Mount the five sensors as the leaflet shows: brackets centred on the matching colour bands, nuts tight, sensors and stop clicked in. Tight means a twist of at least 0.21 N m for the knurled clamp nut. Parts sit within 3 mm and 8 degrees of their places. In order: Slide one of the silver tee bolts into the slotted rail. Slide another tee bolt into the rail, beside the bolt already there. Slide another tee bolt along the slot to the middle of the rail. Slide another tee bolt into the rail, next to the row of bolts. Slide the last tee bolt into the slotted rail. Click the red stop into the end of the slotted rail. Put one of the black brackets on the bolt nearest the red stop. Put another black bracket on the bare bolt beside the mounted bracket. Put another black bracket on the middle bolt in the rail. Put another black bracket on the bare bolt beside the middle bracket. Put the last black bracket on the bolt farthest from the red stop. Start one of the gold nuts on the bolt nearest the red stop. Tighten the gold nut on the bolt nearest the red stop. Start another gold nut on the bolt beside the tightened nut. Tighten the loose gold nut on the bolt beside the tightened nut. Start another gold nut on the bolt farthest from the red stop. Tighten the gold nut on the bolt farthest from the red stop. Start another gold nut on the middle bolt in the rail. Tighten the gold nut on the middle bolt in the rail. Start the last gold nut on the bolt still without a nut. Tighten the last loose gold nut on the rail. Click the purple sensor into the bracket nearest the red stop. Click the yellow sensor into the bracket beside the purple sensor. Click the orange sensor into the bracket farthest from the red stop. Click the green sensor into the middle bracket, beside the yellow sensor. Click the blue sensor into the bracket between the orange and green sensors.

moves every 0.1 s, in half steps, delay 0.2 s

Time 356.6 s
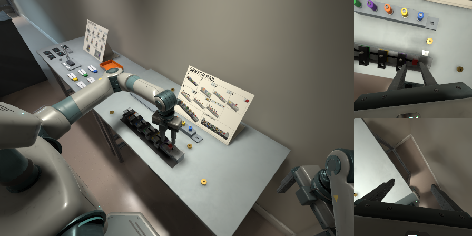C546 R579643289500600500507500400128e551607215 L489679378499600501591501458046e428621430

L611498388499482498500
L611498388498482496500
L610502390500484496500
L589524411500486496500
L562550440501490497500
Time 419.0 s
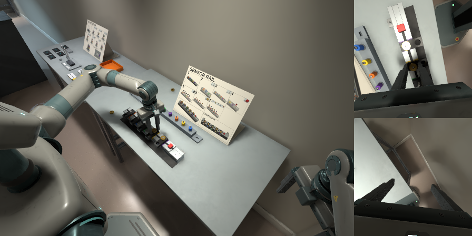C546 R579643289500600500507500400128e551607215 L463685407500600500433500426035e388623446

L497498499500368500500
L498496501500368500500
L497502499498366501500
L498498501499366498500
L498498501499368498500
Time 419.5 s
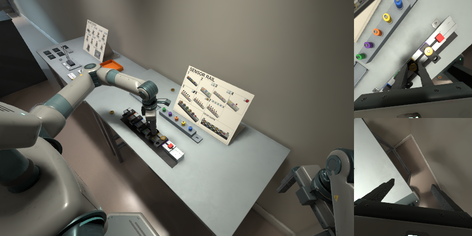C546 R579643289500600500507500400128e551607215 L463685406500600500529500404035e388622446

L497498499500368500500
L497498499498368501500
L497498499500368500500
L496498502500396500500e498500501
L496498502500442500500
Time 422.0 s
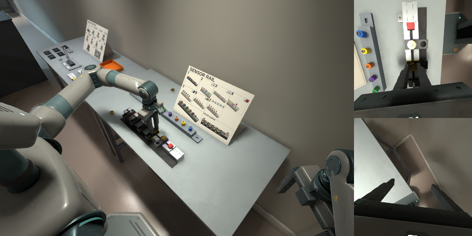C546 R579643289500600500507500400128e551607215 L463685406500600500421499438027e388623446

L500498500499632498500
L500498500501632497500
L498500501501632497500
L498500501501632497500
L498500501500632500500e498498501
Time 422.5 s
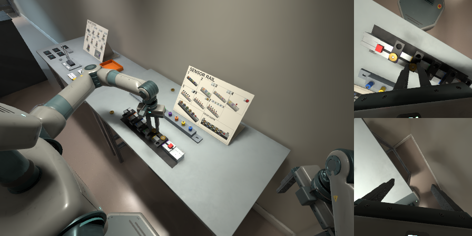C546 R579643289500600500507500400128e551608215 L463685406500600500406500535027e388623446

L498498501500632500500
L498500501500632500500
L497500499499632498500
L496500500499628498500
L496498500500596500500
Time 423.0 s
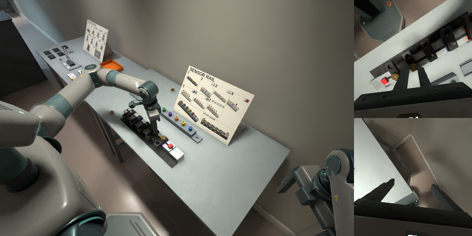C546 R579643289500600500507500400128e551606214 L463685406500600500482500598027e388623446

L496498500500552500515
L498498501500484500508
L498498501500422500500e503496501
L497498499500382500500
L497498499500366500500
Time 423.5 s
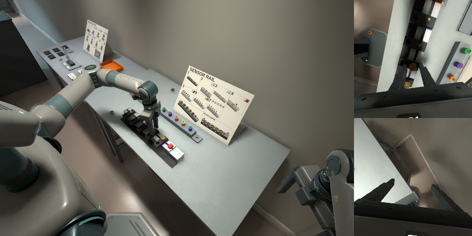C546 R579643289500600500507500400128e551607214 L463685407500600499524500597035e388623446

L497496499500362500500
L497498499500362500500
L497500499500362500500e504498498
L498500501500362500500
L498498501500362500500
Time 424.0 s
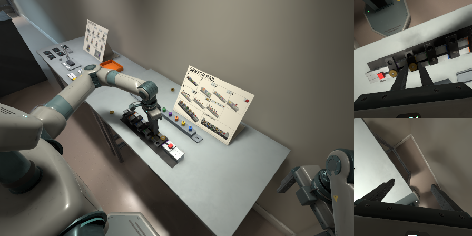C546 R579643289500600500507500400128e551608215 L463685406500600500429500570035e388623446

L496502500500364500500
L497498499500364500500e503498501
L497498499500362500500
L498496501500362500500
L498496501500362500500
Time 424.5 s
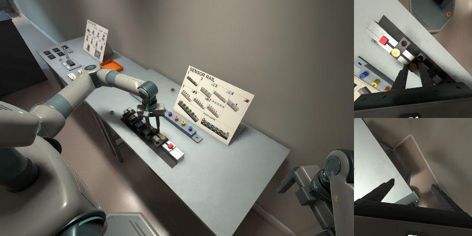C546 R579643289500600500507500400128e551608215 L463685406500600500404500471035e388623446

L497498499500362500500
L497500499498362501500e500502500
L497498499498364501500
L496498502500364500500
L496500500500364500500e498502501
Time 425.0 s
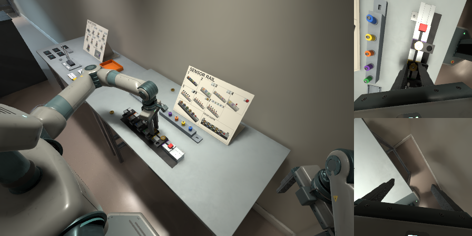C546 R579643289500600500507500400128e551607215 L463685406500600500481500402035e388623446

L497498499500362500500
L497498499500362500500
L497498499500366500500
L496498502500402500500e498500501
L496498502499448498500
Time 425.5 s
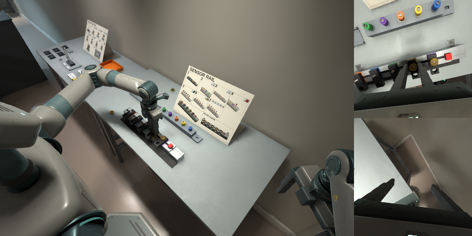C546 R579643289500600500507500400128e551607215 L463685406500600500577500436035e388623446

L498498501499482498500
hold
L497500499500500500500
L497498499500504500483
L497498499500538500500
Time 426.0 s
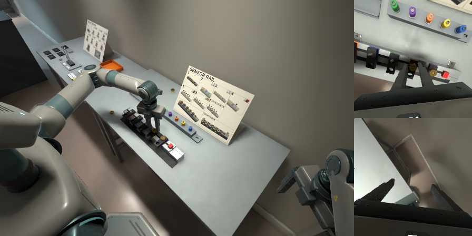C546 R579643289500600500507500400128e551607215 L463685407500600500594500465035e388623446

L497498499500584500500
L497500499500620500500
L497500499500634500500
L498498501502636499500e503496501
Re502504504 L498498501502636499500
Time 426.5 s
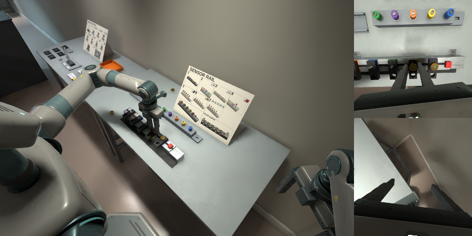C546 R579643289500600500507500400128e551607214 L463685406500600500563500423026e388624446

L496498502500636500500
L496498502500636500500
L496500502500636500500
L498498501501636497500
L498498501502638499500
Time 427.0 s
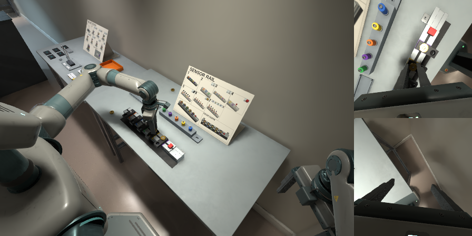C546 R579643289500600500507500400128e551607215 L463685406500600499463499407026e388622446

L498498501501638497500
L498498501501638497500
L498498501501636497500
L498498501502636499500e503496501
Re502498504 L498498501502636499500
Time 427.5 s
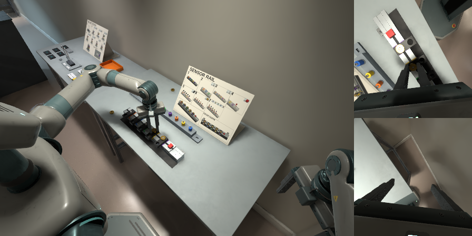C546 R579643289500600500507500400128e551607215 L463685406500600499401500488026e388623446

L500498500500636500500
L500498500499636498500
L500498500499636498500
L498498501499638498500
L500498500499638498500
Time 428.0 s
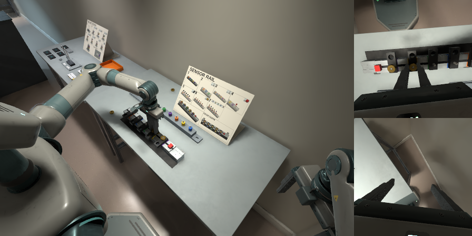C546 R579643289500600500507500400128e551607215 L463685406500600500441500581026e388622446

L500498500499634498500
L500498500500600500500
L500498500500554500515
L500498500500486500509
L499498498499426498500
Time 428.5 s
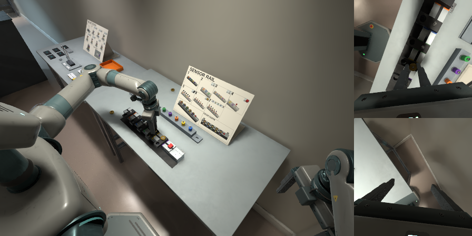C546 R579643289500600500507500400128e551607215 L463685407500600500531500595026e388623446

L497500499500384500500e501498502
Re502500504 L496500500500370500500
L496498500500366500500e500500500
L497494499499366498500
L496502500500366500500
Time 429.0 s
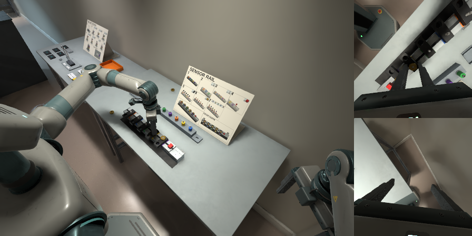C546 R579643289500600500507500400128e551607215 L463685407500600500466500594035e388622446

L498500501500368500500e503502501
Re502504504 L498500501500368500500
L497498499500366500500
L497496499500366500500
L497500499500366500500
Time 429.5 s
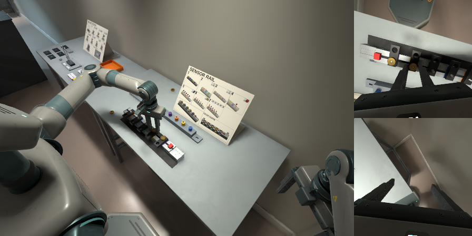C546 R579643289500600500507500400128e551607215 L463685407500600500402500518035e388622446

L498498501500366500500
L498498501500370500500
L497500499500404500500
L497500499500450500500
hold
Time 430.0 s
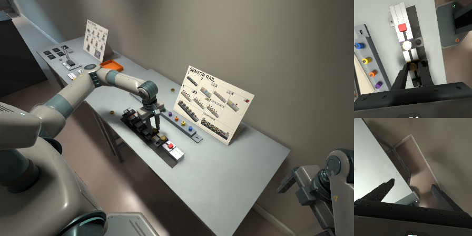C546 R579643289500600500507500400128e551607215 L463685407500600500434500425035e388623446

hold
hold
L497498499500544500483
L497498499500588500500
L498498501500620500500
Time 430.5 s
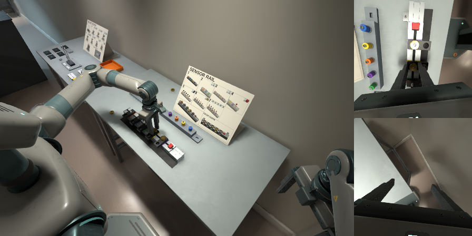C546 R579643289500600500507500400128e551607215 L463685407500600500443500418034e388623446

L498496501500628500500e501496502
Re502498504 L498498501499628498500
L499498503499622498500
L499498503501594497500
L498498501501564497500
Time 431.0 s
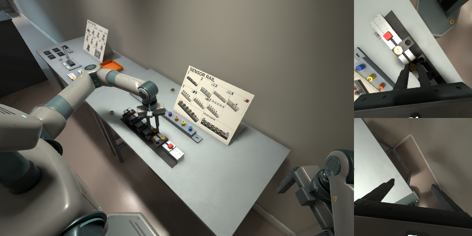C546 R579643289500600500507500400128e551607215 L463685406499600499400499494028e388622446

L500498500500540500500
L500498500500532500500
L500498500500530500500
L500498500502532499500
L500498500502532499500
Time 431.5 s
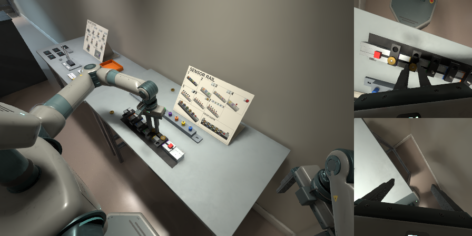C546 R579643289500600500507500400128e551607215 L463685406500600499407500538026e388622446

L500498500502530499500
L500498500499530498500
L500498500499530498500
L500498500499532498500
L500498500500532500500
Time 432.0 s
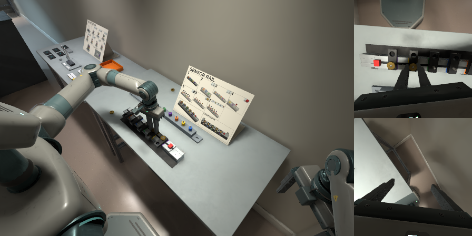C546 R579643289500600500507500400128e551607215 L463685406500600500419500558026e388622446

L500498500500530500500
L500498500499530498500
L500498500501530497500
L500498500501532497500
L499498498499532498500
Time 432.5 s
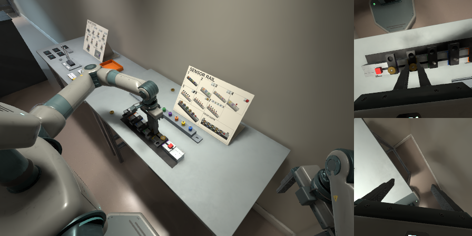C546 R579643289500600500507500400128e551607215 L463685406499600500435500576026e388622446

L499498498499532498500
L497498499500490500500
hold
hold
hold
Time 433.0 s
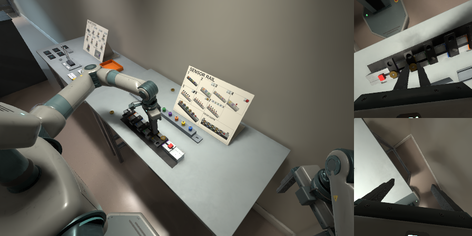C546 R579643289500600500507500400128e551607215 L463685406500600500445500583027e388623446

hold
L497498499500498500514
L497496499
L496478500499496498500
L487460506499490498506
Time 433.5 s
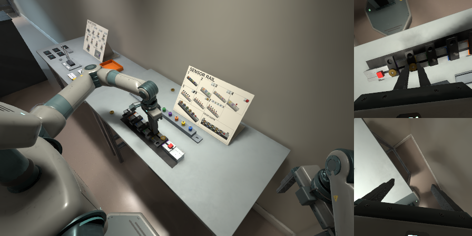C546 R579643289500600500507500400128e551607214 L463685406500600500441500581040e388623446

L456458530500458500500
L424470554500424500500
L399488572500400500500
L388496577500392500500e369494504
L387500578500388500500e366494497
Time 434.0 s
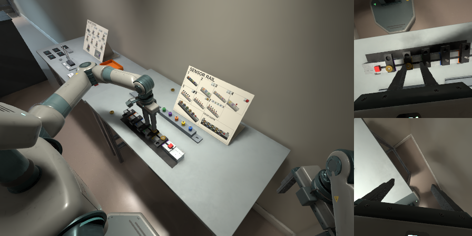C546 R579643289500600500507500400128e551607215 L455678413500600500419500559046e374620447

L388500577500388500500e369494489
L388502577500388500500
L388504577499388503500
L388504577499388503500
L388504577499388503500
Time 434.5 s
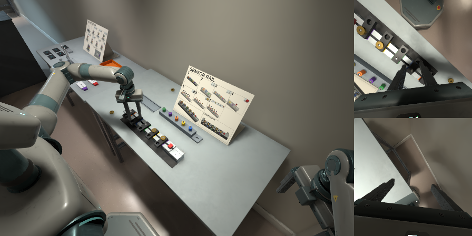C546 R579643289500600500507500400128e551607215 L430679430501600500403501476046e343619445

L388502577501388502500
L388500577501388502500
L388500577501388502500
L393506573501392502500
L410530558501412502500
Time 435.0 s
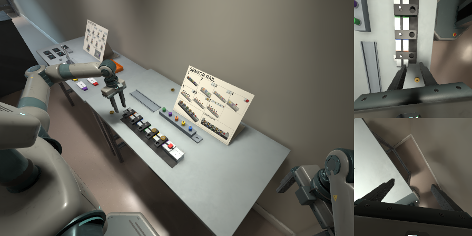C546 R579643289500600500507500400128e551607215 L405679448500600499457500410046e319619436

L434552542503436501500
L462552522502464499500
L484536508
L496516500
hold
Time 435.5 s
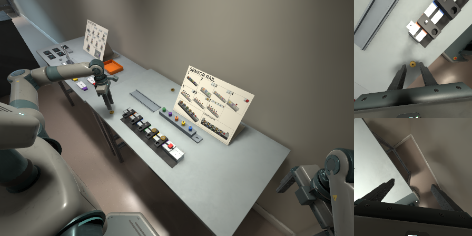C546 R578643289500600500507500400128e551607215 L389688459500600500511500401046e309621430

hold
hold
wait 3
L503498496
hold
hold
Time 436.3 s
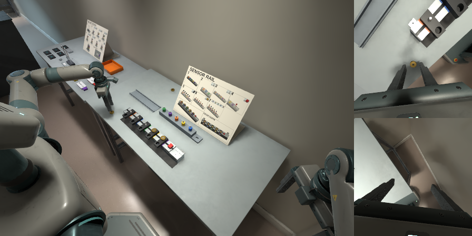C546 R579643289500600500507500400128e551607215 L389689459501600500511500401046e309621430

hold
L495512498
L490528498
L490548498
L492556497500500500500
L495548498
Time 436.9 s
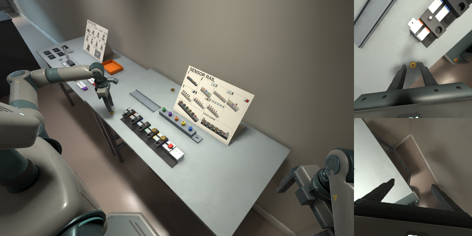C546 R579643289500600500507500400128e551607215 L389692459500600500511500401046e308621429

L499532498
L499514498
hold
hold
hold
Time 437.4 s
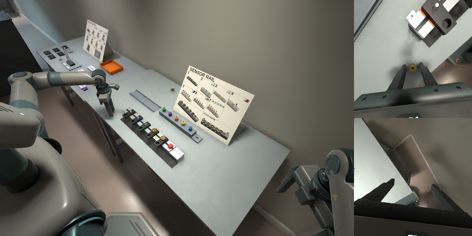C546 R579643289500600500507500400128e551607215 L388701458500600500511500401046e308623429

L499498498500500500460
L499498498500500500460
L499498498500500500464
hold
hold
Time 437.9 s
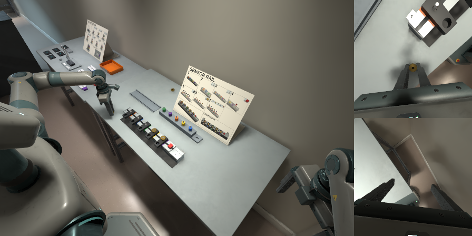C546 R579643289500600500507500400128e551607215 L388701458500600500511500401026e308623429

hold
L500478500
L502458499500494500500
L515438495500468500500e514486511
L532432487500436500500e525484519
L545440483501412502500
L550456480501400502500
L553466481498396501500
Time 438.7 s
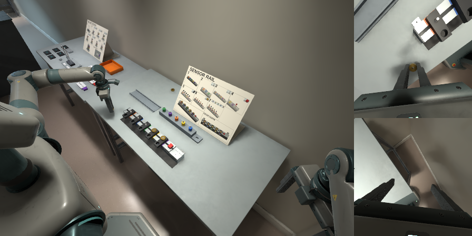C546 R578643289500600500507500400128e551607215 L392690457500600500535500406026e311620431

L553468481499394498500
L552468480499392498500
L552468480500392500500
Re502502504 L552470480500394500500e551490524
L552470480500394500500
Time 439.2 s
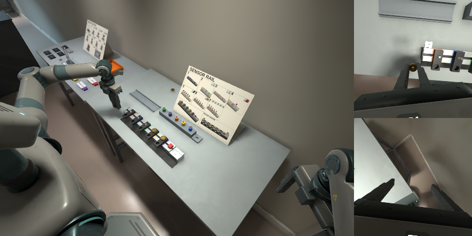C546 R579643289500600500507500400128e551607215 L404683453500600500592500462026e321620437

L552470480500394500500
L552470480499392498500
L552472480499392498500
L549480481499396498500
L541506485500412500500e544498513
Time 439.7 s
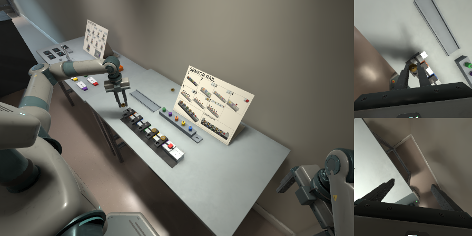C546 R579643289500600500507500400128e551607215 L416676449500600500590500543026e333618442

L533532486500430500500
L518538491502458499500
L507530497
hold
hold
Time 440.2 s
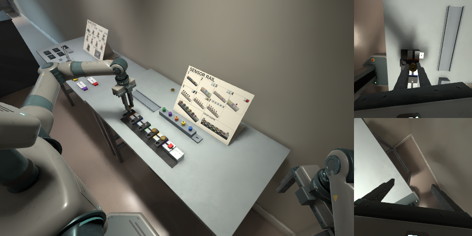C546 R579643289500600500507500400128e551607215 L424680446500600500553500584026e339619444

L497500499
hold
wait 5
L497500499
L496502500
L496506500
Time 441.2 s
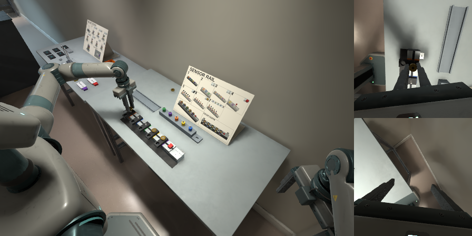C546 R579643289500600500507500400128e551607215 L424681446500600500553500585026e339619444

L497508499
L499508498
L499508498
L499508498
L497510499
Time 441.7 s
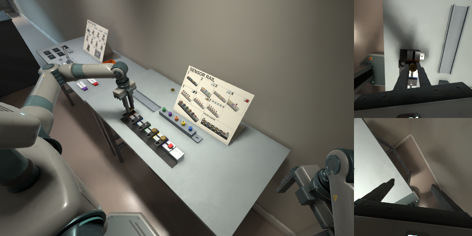C546 R579643289500600500507500400128e551607215 L424683447500600500553500585026e338620443

L497512499
L497510499
L497498499
hold
hold
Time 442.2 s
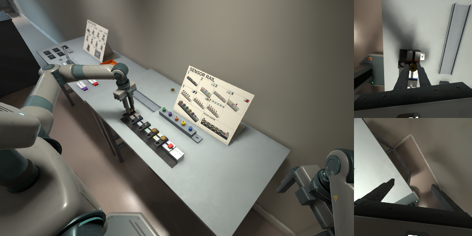C546 R579643289500600500507500400128e551607215 L424685446500600500553500585026e338621443

hold
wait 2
L499498498500546500500
L499498498500594500500
L499498498500626500500
L499498498500634500500e505496502
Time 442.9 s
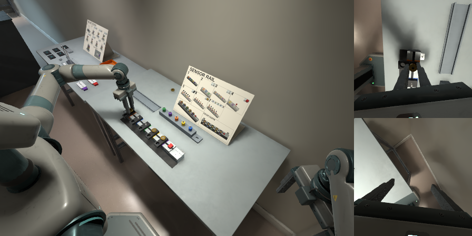C546 R579643289500600500507500400128e551607215 L424685446500600500565500576026e338621443

L499500498500636500500
L499500498498636501500
L499500498498636501500
L499500498500636500500
L498500496500638500500e505498502
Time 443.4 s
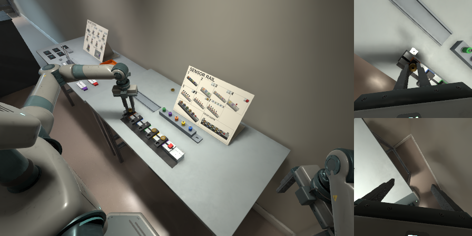C546 R579643289500600500507500400128e551607215 L424685447500600500598500482026e339621444

L496500497500638500500
L496500497500638500500
L496500497500636500500
L496500497500636500500
L496500497500636500500e503496501
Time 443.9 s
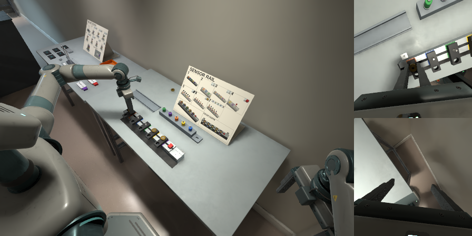C546 R579643289500600500507500400128e551608215 L424685446500600500531500405026e338621443

L497500499501636502500
L496500500501636502500
L496500500501636502500
L496500500500636500500
L496500500500636500500e503498501
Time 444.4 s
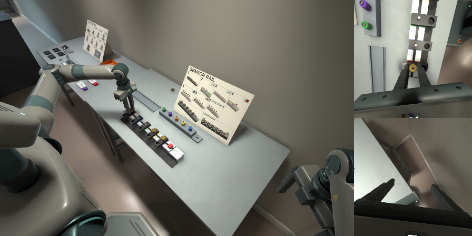C546 R579643289500600500507500400128e551607215 L424685446500600500432500427026e339621443

L496500500500638500500
L496500502501638502500
L498500501501636502500
L498500501500636500500e505498502
L498500501500636500500
